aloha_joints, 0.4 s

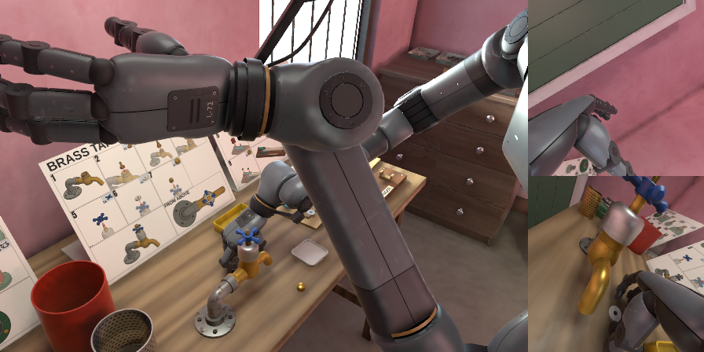R joints 26 40 -54 83 44 -33 6, 580 -155 1, 0 1 -100, 79 61 1, 21, tips 17 20 108, 26 72 109, 6 44 75, -13 40 67. L joints 26 13 -8 123 -33 -60 128, 621 245 624, 93 -33 17, -33 -94 -2, 96, tips 17 13 122, 29 -106 123, 6 -107 125, -18 -107 121. Torso joints 783. Base. Camera 408 544 721, 14 -82 -55, -98 -17 0
[0.452, 0.231, -0.136, 2.143, -0.578, -1.048, 2.231, 1.00, 0.017, 0.013, 0.122, 0.029, -0.106, 0.123, 0.006, -0.107, 0.125, -0.018, -0.107, 0.121, 0.450, 0.698, -0.948, 1.441, 0.762, -0.577, 0.105, 0.22, 0.017, 0.020, 0.108, 0.026, 0.072, 0.109, 0.006, 0.044, 0.075, -0.013, 0.040, 0.067, 0.783, 0.000, 0.000, 0.000]

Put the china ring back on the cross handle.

[0.452, 0.231, -0.136, 2.142, -0.578, -1.048, 2.231, 1.00, 0.017, 0.013, 0.122, 0.029, -0.106, 0.124, 0.006, -0.107, 0.125, -0.018, -0.107, 0.121, 0.451, 0.694, -0.950, 1.433, 0.764, -0.573, 0.102, 0.14, 0.017, 0.025, 0.108, 0.025, 0.067, 0.109, 0.006, 0.044, 0.075, -0.013, 0.041, 0.066, 0.783, 0.000, 0.000, 0.000]
